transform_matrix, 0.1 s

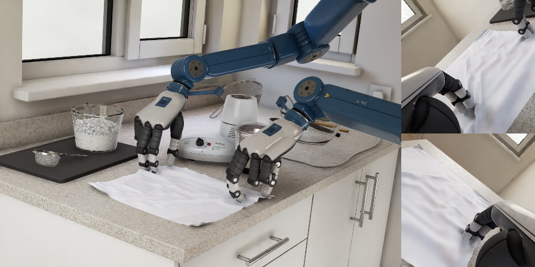R 338 -708 21, 1 0 -100, 100 0 1, 58, tips 22 29 177, 34 108 178, 9 107 178, -14 58 93, -31 56 85. L 352 -409 22, -1 -7 -100, -91 41 -2, 63, tips 21 -25 177, 34 -109 178, 9 -109 178, -14 -57 94, -31 -56 85. Camera 1674 308 532, -81 -54 -24, -57 82 8
right matrix: 0.000 1.000 0.010 0.338 1.000 0.000 0.000 -0.708 0.000 0.010 -1.000 0.021; gripper: 0.058; thumb: 0.022 0.029 0.177; index: 0.034 0.108 0.178; middle: 0.009 0.107 0.178; ring: -0.014 0.058 0.093; little: -0.031 0.056 0.085
left matrix: -0.406 -0.914 -0.009 0.352 -0.911 0.406 -0.072 -0.409 0.070 -0.021 -0.997 0.022; gripper: 0.063; thumb: 0.021 -0.025 0.177; index: 0.034 -0.109 0.178; middle: 0.009 -0.109 0.178; ring: -0.014 -0.057 0.094; little: -0.031 -0.056 0.085

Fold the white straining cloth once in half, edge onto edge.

right matrix: 0.000 1.000 0.015 0.335 1.000 0.000 0.000 -0.709 0.000 0.015 -1.000 0.019; gripper: 0.066; thumb: 0.022 0.021 0.177; middle: 0.009 0.108 0.178; ring: -0.014 0.057 0.093; little: -0.030 0.056 0.085
left matrix: -0.407 -0.913 -0.003 0.347 -0.911 0.406 -0.072 -0.406 0.067 -0.027 -0.997 0.019; gripper: 0.081; thumb: 0.021 -0.011 0.177; index: 0.034 -0.114 0.178; middle: 0.009 -0.114 0.178; ring: -0.015 -0.057 0.094; little: -0.030 -0.056 0.085
